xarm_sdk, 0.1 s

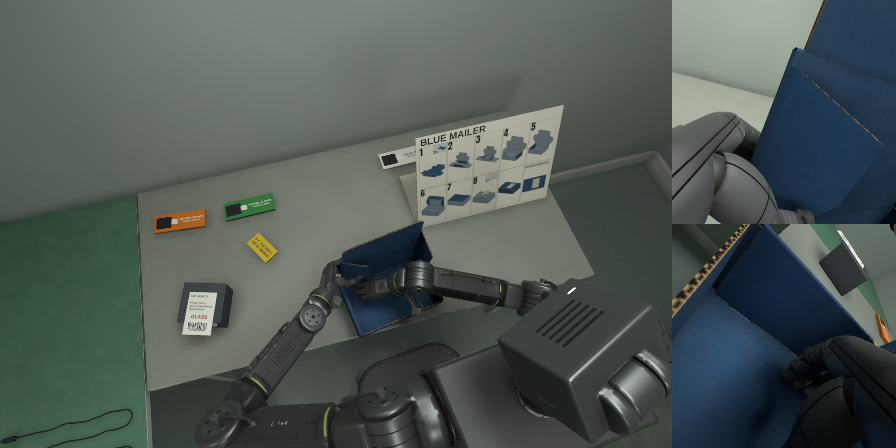R 361 99 814, 12 -1 -99, 24 97 2, 72, tips 11 -4 104, 17 80 105, 4 81 105, -10 81 102, -23 81 90. L 421 140 928, 5 -88 -47, -100 -6 0, 19, tips 13 -16 104, 17 -47 104, 3 -48 104, -11 -48 103, -23 -49 92. Base. Camera 128 258 1947, 39 -10 -92, -32 -95 -3
right.set_servo_cartesian([361.3, 98.8, 813.8, 179.0, 7.0, 166.3])
right.set_gripper_position(756)
right.move_thumb(11.3, -4.0, 103.7)
right.move_index(16.7, 80.0, 104.9)
right.move_middle(3.6, 80.6, 105.2)
right.move_ring(-10.4, 81.0, 102.4)
right.move_little(-23.2, 80.6, 89.6)
left.set_servo_cartesian([421.2, 139.6, 927.8, 179.7, -61.7, -86.4])
left.set_gripper_position(206)
left.move_thumb(12.7, -15.8, 104.1)
left.move_index(17.3, -47.3, 104.4)
left.move_middle(3.3, -48.3, 104.2)
left.move_ring(-10.9, -47.6, 102.7)
left.move_little(-23.4, -49.2, 91.9)
base.move(0.0, 0.0, 0.0)

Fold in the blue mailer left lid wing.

right.set_servo_cartesian([361.4, 97.2, 806.5, 179.4, 7.0, 166.3])
right.set_gripper_position(721)
right.move_thumb(12.4, -1.1, 104.3)
right.move_index(17.8, 79.5, 105.4)
right.move_ring(-10.4, 80.9, 102.3)
right.move_little(-23.4, 81.8, 88.9)
left.set_servo_cartesian([421.3, 139.9, 927.3, 179.5, -61.8, -86.2])
left.set_gripper_position(0)
left.move_thumb(15.2, -45.1, 94.9)
left.move_index(16.4, -30.8, 97.4)
left.move_middle(3.8, -37.8, 100.2)
left.move_ring(-9.8, -40.1, 99.5)
left.move_little(-23.4, -46.3, 91.9)
base.move(0.1, -0.1, 0.0)
